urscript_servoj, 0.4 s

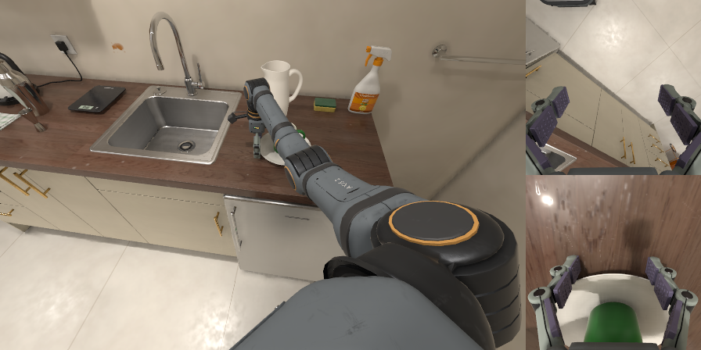R joints 52 20 46 12 -99 116, 625 -402 11, 0 0 -100, 77 -64 0, 82. L joints 0 135 118 132 -70 21, 402 338 256, 0 0 -100, 0 100 0, 106. Torso joints 754. Camera 117 -45 574, 52 -39 -76, -60 -80 0
servoj([0.9091, 0.3468, 0.7966, 0.2128, -1.7250, 2.0169]) # right
rq_move(57) # right
servoj([-0.0064, 2.3621, 2.0633, 2.2958, -1.2205, 0.3616]) # left
rq_move(0) # left
set_torso([0.754])

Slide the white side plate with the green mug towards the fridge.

servoj([0.8983, 0.3676, 0.8041, 0.2282, -1.7276, 2.0340]) # right
rq_move(58) # right
servoj([-0.0072, 2.3662, 2.0635, 2.2988, -1.2184, 0.3607]) # left
